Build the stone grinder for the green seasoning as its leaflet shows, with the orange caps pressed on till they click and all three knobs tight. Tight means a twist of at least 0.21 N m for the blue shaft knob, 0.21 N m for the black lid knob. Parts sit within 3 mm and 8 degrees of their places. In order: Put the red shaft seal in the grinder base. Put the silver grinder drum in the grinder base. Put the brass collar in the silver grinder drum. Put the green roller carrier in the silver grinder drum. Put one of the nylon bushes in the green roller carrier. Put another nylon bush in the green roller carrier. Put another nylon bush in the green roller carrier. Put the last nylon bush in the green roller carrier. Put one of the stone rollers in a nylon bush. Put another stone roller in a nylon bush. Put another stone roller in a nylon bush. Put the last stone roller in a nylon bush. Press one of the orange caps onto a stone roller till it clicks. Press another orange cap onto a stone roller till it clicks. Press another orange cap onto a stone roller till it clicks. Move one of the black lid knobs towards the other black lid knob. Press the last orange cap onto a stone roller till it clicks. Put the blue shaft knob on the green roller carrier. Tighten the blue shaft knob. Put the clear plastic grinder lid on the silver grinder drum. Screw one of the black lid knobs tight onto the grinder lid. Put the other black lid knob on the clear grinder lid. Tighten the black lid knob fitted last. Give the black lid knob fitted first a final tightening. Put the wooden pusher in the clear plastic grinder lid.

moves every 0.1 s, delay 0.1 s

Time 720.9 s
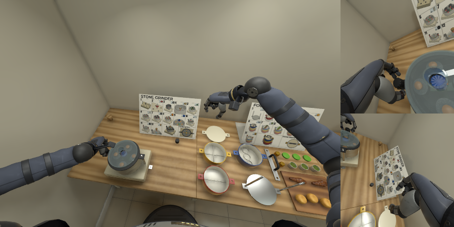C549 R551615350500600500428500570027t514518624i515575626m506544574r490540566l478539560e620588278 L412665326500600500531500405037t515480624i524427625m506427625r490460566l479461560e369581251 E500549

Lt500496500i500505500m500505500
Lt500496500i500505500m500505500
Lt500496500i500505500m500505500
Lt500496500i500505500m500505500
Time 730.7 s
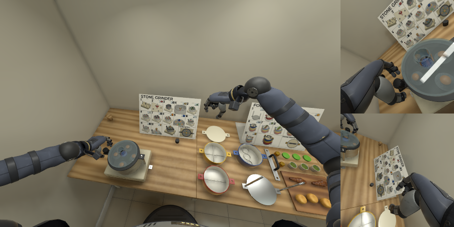C549 R551615350500600500428500570027t514518624i515575626m506544574r490540566l478539560e620588278 L412665327500600500477500403050t515486624i524421625m506421625r490460565l479461558e366574249 E500549

L500495500500501500500l500500501
L500490500l500500501
L500485500
L500481500
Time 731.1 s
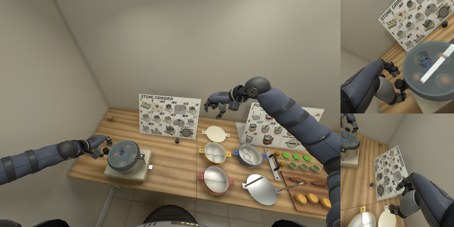C549 R551615350500600500428500570027t514518624i515575626m506544574r490540566l478539560e620588278 L412662326500600500477500403050t515486624i524421625m506421625r490460566l479461559e366572249 E500549

L501479500
L503478501
L505479502
L507482501
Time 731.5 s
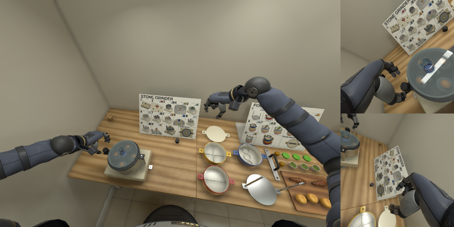C549 R551615350500600500428500570027t514518624i515575626m506544574r490540566l478539560e620588278 L413653327500600500477500403050t515486624i524421625m506421625r490460566l479461560e365568247 E500549

L509485501
L508490501
hold
hold
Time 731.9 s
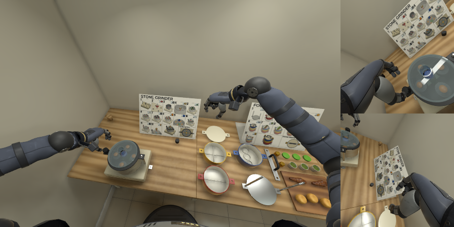C549 R551615350500600500428500570027t514518624i515575626m506544574r490540566l478539560e620588278 L416648327500600500477500403050t515486624i524421625m506421625r490460566l479461560e364566247 E500549

hold
Lt500501500i500498501m500501499
Lt500507501i498491502m499514493
Lt500516501i495483501m499529477
Lt500522499i493479498m500532460
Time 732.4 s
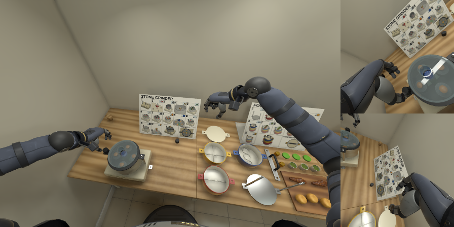C549 R551615350500600500428500570027t514518624i515575626m506544574r490540566l478539560e620588278 L416648327500600500477500403053t515491625i523414627m506430621r490460566l479461560e364566247 E500549

Lt500518498i494484497m500518462
Li498491498m500506476
Lt500504499i498497499m501502492
Lm501501495
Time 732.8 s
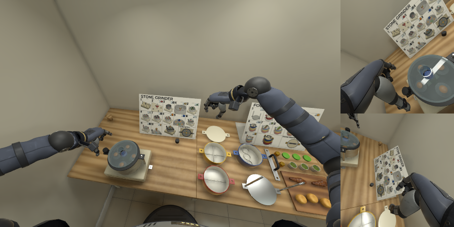C549 R551615350500600500428500570027t514518624i515575626m506544574r490540566l478539560e620588278 L416648327500600500477500403070t515511623i517395624m505456578r490460566l479461560e364566247 E500549

hold
L501499500t500497501i499508502
L505499501t500489501i500512502
L511500503t500489501i500514501
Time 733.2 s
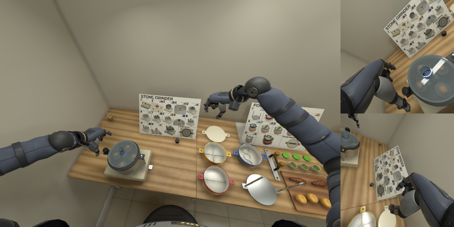C549 R551615350500600500428500570027t514518624i515575626m506544574r490540566l478539560e620588278 L417648327500600500477500403067t515510624i515399625m507457574r490460566l479461560e364566247 E500549

L519500506500501500500t500488500i500512500
L528499509500502500500t500489500i500511500
L536499511t500488500i500512500
L541499512500502500500t500487500i500511500
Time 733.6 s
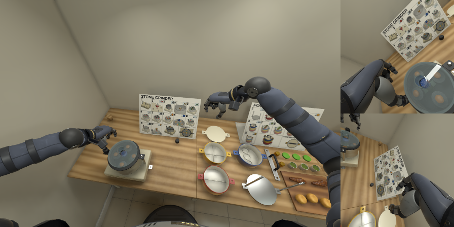C549 R551615350500600500428500570027t514518624i515575626m506544574r490540566l478539560e620588278 L426647331500600500475500403043t515494624i515416626m507457574r490460566l479461560e366571252 E500549

L543499513t500489500i500505500
L542498513500502500500t500499500i500503500e519522530
L542499513t501489498i502514497m500500498r500500498l500500498e521520531
L541500513500502500500t500498500i500501500m499500500r499500500l501500500
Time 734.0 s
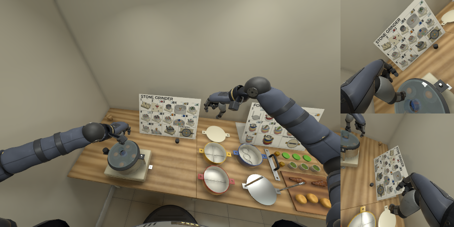C549 R551615350500600500428500570027t514518624i515575626m506544574r490540566l478539560e620588278 L445647336500600500472500404029t515484625i515424625m507457574r490460566l479461560e373582264 E500549

L541501513t501489499i501509499m500500499r500500499l500500499
L541501513501502500500t500503501i499493501m500500501r500500501l500500501
L541504513501502500500
L539508513500502500500
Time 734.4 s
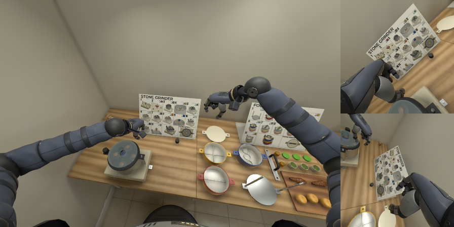C549 R551615350500600500428500570027t514518624i515575626m506544574r490540566l478539560e620588278 L463648342500600500470500405020t516478624i516429625m506457573r490460565l479461559e384591276 E500549

L538513513500502500500
L537518513500503500500e532514520
L537520512500503500500e532512518
L536520513501503500500
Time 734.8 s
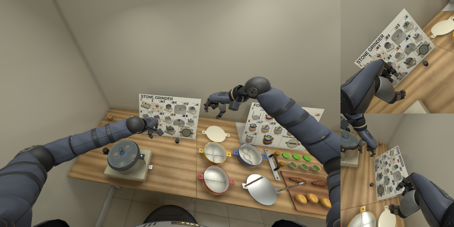C549 R551615350500600500428500570027t514518624i515575626m506544574r490540566l478539560e620588278 L479654348500600499466499406026t515481625i515424625m506457574r490460566l479461560e398598286 E500549

L536520513501503500500
L535521513
L535521513500502500500
L535521512500503499500
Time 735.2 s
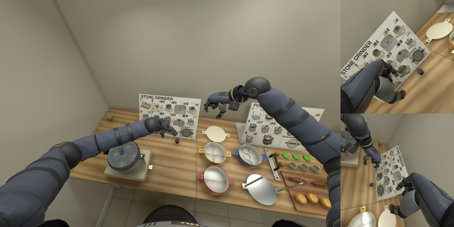C549 R551615350500600500428500570027t514518624i515575626m506544574r490540566l478539560e620588278 L495663354499600499463499407026t515481625i515424625m506457574r490460566l479461560e414604292 E500549

L531523512501503499500
L526528510e533506505
L521533509
L516536508
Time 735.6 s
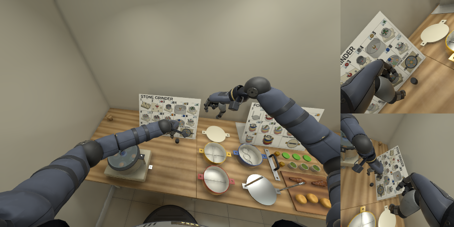C549 R551615350500600500428500570027t514518624i515575626m506544574r490540566l478539560e619588278 L508675359500600499460499409026t515481625i515424625m506457574r490460566l479461560e429607296 E500549

L511536506
L507533504
L504524503
L503516502
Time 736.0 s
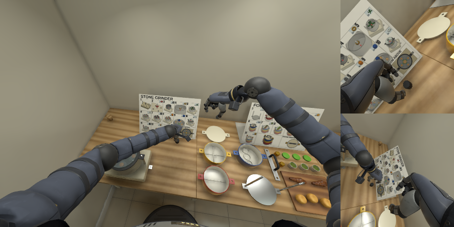C549 R551615350500600500428500570027t514518624i515575626m506544574r490540566l478539560e619588278 L512689362500600499460499409026t515481625i515424625m506457574r490460566l479461560e442611294 E500549

L501508501
hold
hold
hold
L500500500
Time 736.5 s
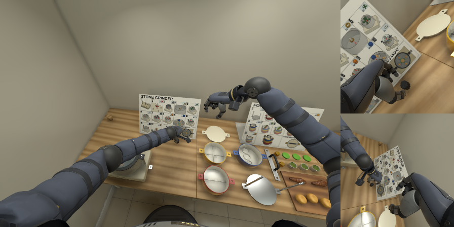C549 R551615350500600500428500570027t514518624i515575626m506544574r490540566l478539560e620588278 L513692362500600500460500408026t515481625i515424625m506457574r490460566l479461560e446612294 E500549

L500502501
L501504501
L501505501
L500505500500501500500
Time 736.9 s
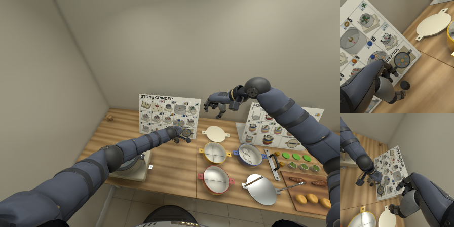C549 R551615350500600500428500570027t514518624i515575626m506544574r490540566l478539560e620588278 L513694362500600500460500408026t515481625i515424625m506457574r490460566l479461560e447612293 E500549

L499505500
L500506500
L500506501
L500505501
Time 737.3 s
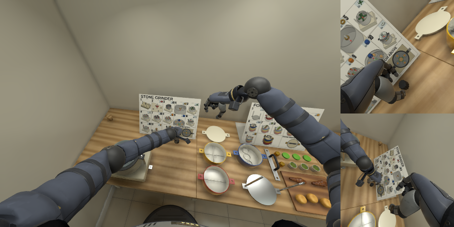C549 R551615350500600500428500570027t514518624i515575626m506544574r490540566l478539560e620588278 L513696363500600500459500409026t515481625i515424625m506457574r490460566l479461560e449612293 E500549

L500505500
L500506500
L500506500
L500506500
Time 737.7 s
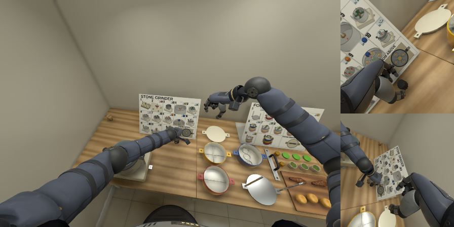C549 R551615350500600500428500570027t514518624i515575626m506544574r490540566l478539560e620588278 L513698363500600500459500409026t515481625i515424625m506457574r490460566l479461560e452612293 E500549

L500506500
L500506500
L500506500
L500505500
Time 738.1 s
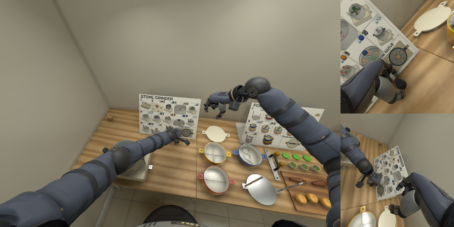C549 R551615350500600500428500570027t514518624i515575626m506544574r490540566l478539560e620588278 L513701363500600500459500409026t515481625i515424625m506457574r490460566l479461560e454612292 E500549

L500504499
L500504499
L500503500
hold
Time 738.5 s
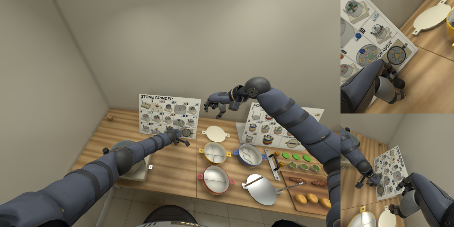C549 R551615350500600500428500570027t514518624i515575626m506544574r490540566l478539560e620588278 L513703363500600500459500409026t515481625i515424625m506457574r490460566l479461560e457612292 E500549

hold
Lt500497500
Lt500493500i500505500
hold
Lt500494500i500505500
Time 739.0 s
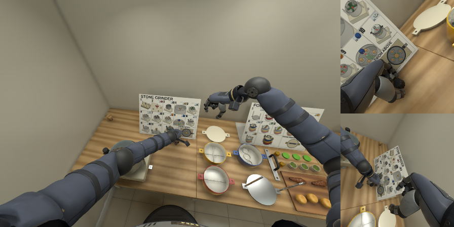C549 R551615350500600500428500570027t514518624i515575626m506544574r490540566l478539560e620588278 L513703363500600500459500409020t515477625i515427625m506457574r490460566l479461560e457612292 E500549

Lt500495500i500505500
Lt500495500
Lt500495500i500505500
Lt500499500i500501500
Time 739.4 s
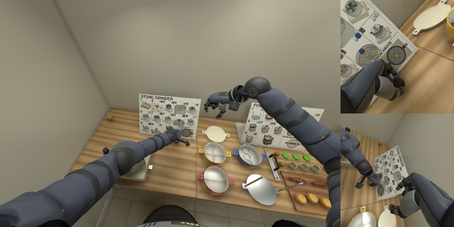C549 R551615350500600500428500570027t514518624i515575626m506544574r490540566l478539560e620588278 L513703363500600500459500409012t516471625i515432626m506457574r490460566l479461560e457612292 E500549

Lt500495498i501506498m500500499r500500499l500500499
Lt500490497i501510497m500500497r500500497l501500497
Lt501487496i502513497
Li501511497m500500497r500500497l501499497
Li501512497m500500497r500500497l501500497
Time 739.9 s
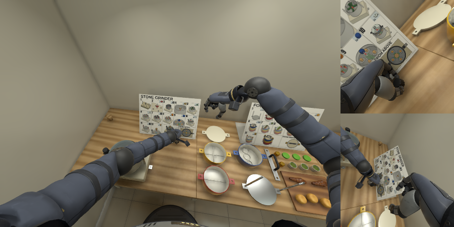C549 R551615350500600500428500570027t514518624i515575626m506544574r490540566l478539560e620588278 L513703363500600500459500409010t515470624i516433625m506457572r490460563l479461557e457612292 E500549

Lt500492498i500508498m500500497l500500498
Lt500496499i500504499m500500497r500500497l500500498
Lm500500497r500499498
Lt500495499i501505499m500499498l500499499
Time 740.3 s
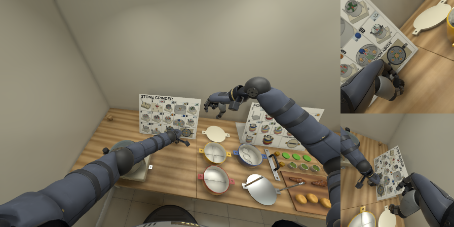C549 R551615350500600500428500570027t514518624i515575626m506544574r490540566l478539560e620588278 L513703363500600500459500409011t515470624i515433625m507456568r490460560l479461554e457612292 E500549

Lr500499499
hold
hold
L500496499
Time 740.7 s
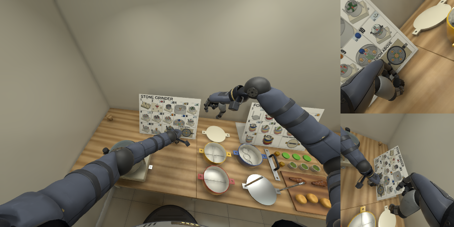C549 R551615350500600500428500570027t514518624i515575626m506544574r490540566l478539560e620588278 L513703363500600500459500409011t515471624i515433625m507456566r490459559l479460553e457612292 E500549

L499491499
L499484499
L498477499500499500500e476497506
L496472497
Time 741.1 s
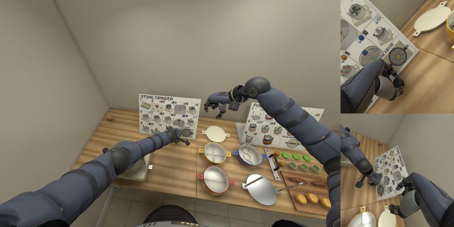C549 R551615350500600500428500570027t514518624i515575626m506544574r490540566l478539560e619588278 L513699362500600500459500409011t515471624i515433625m507456566r490459559l479460553e452613292 E500549

L493469494500499500500t501494499i501507499r499499500
L492468492500498500500t501492498i501508498m500500499r499499499l500499499
L492469491t500491498i501509498m500500498r500499498
L492469491500498500500t500490497i501510497l500499498
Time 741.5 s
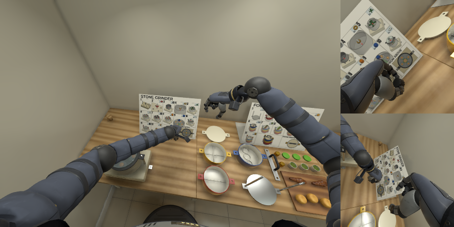C549 R551615350500600500428500570027t514518624i515575626m506544574r490540566l478539560e620588278 L510685360500600500462500408011t516470624i515433625m507456565r490458558l478459553e437611293 E500549

L492469492t501488496i502511497m500499498r500499498e479492503
L491471491499498500500i502512497e480492503
L489474490e480494501
L486476487499498500500e478496498
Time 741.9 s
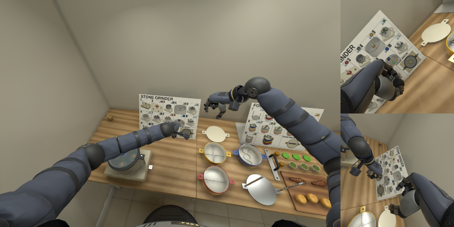C549 R551615350500600500428500570027t514518624i515575626m506544574r490540566l478539560e620588278 L507673356500600501464501407011t516470624i516434625m507455563r490457556l478458551e430609294 E500549

L483478484500497500500e477496496
L480481482500497501500
L478484482499497501500
L478484482499497500500
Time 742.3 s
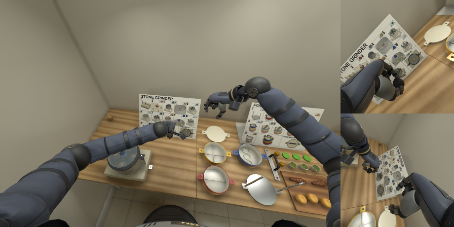C549 R551615350500600500428500570027t514518624i515575626m506544574r490540566l478539560e620588278 L500663350500600501467500405011t516470624i516433625m507455563r490457556l478458551e419607292 E500549

L478484482500497500500
L478484482500497500500
L477484482499497500500
L477485481499497500500
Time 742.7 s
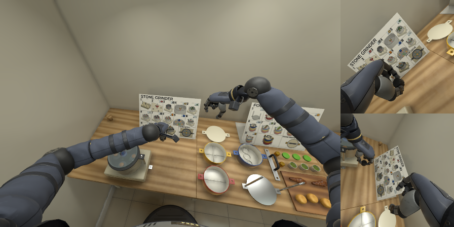C549 R551615350500600500428500570027t514518624i515575626m506544574r490540566l478539560e620588278 L490656342500600501472501404011t516470624i516433625m507455563r490457556l478458551e408606287 E500549

L477487481500497500500
L477490482500497501500e477491489
L476493482499496501500
L475497481499496500500
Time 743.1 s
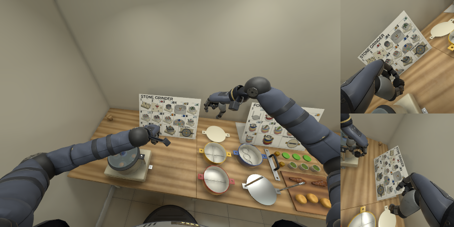C549 R551615350500600500428500570027t514518624i515575626m506544574r490540566l478539560e620588278 L480650334500600501477501403011t516470624i516433625m507455563r490457556l478458551e398603282 E500549

L474501479500496500500t501491498i501510498
L474502479500496500500t500495499i500506499
L475502480500496500500t500496500i500505499m500501501r500500501l500500501
L479505483500497500500m500501502
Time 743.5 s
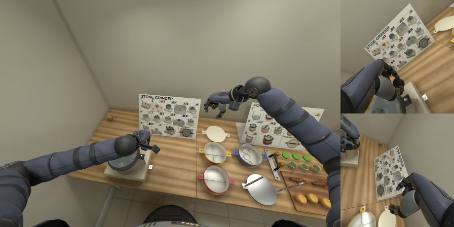C549 R551615350500600500428500570027t514518624i515575626m506544574r490540566l478539560e620588278 L469650325500600500483500402011t516470624i515433625m507455563r490457556l478458551e388600273 E500549

L485508487499498500500r500501502l501501502
L493510494m500500502
L498510498
hold
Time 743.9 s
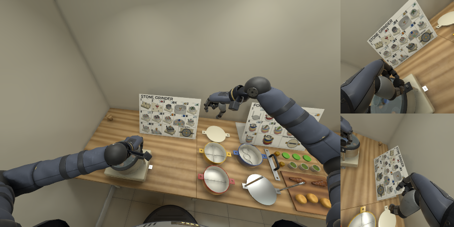C549 R551615350500600500428500570027t514518624i515575626m506544574r490540566l478539560e620588278 L463653319500600500486500401011t515471625i515433625m507456565r490458558l479459553e383598267 E500549

L500502500
hold
hold
hold
hold
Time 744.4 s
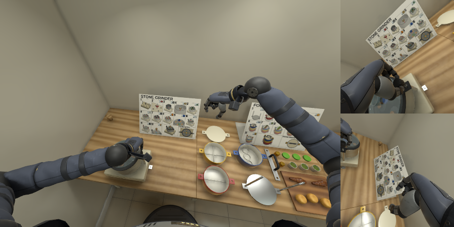C549 R551615350500600500428500570027t514518624i515575626m506544574r490540566l478539560e620588278 L462655319500600500486500401011t515471625i515433625m507456566r490458558l479459553e383599266 E500549

L500501500
L500502500
L500503500
L500504500501499500500
L500504500
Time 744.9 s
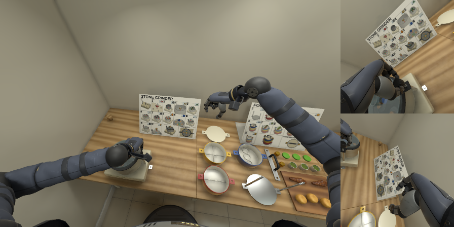C549 R551615350500600500428500570027t514518624i515575626m506544574r490540566l478539560e620588278 L462656319500600500486500401011t515471625i515433625m507456566r490458558l479459553e384599266 E500549

L500504500
L501504500
L501505500
L500505500
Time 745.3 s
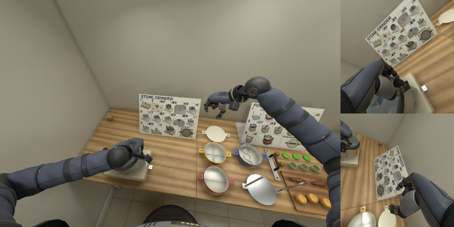C549 R551615350500600500428500570027t514518624i515575626m506544574r490540566l478539560e620588278 L463658319500600500487500401011t515471625i515433625m507456566r490458558l479459553e384600265 E500549

L500504500e500499502
L500504500
L500504500
L500504499
